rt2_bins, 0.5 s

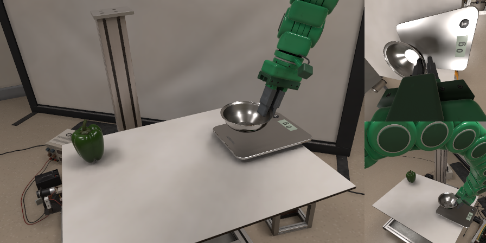R 688 -77 87, -1 36 -93, 0 -93 -36, 14. Camera 93 336 465, 83 -26 -49, -33 -94 -7

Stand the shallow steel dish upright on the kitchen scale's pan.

0 136 102 118 128 128 128 255
